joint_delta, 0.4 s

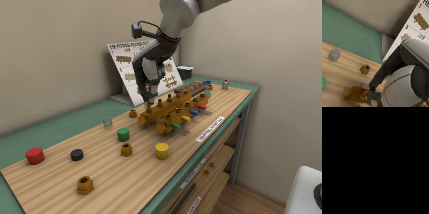R joints -18 -1 109 -39 49 32, 610 133 116, 0 0 -100, 98 -20 0, 0, tips 22 51 176, 23 79 178, 9 64 89, -15 61 80, -31 59 72. Torso joints 325. Base. Camera 209 499 321, 63 -66 -41, -73 -68 -2

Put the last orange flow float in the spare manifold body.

R500504509497486514500t502514496i502486495m500500500r500501500l501500500 B500500500
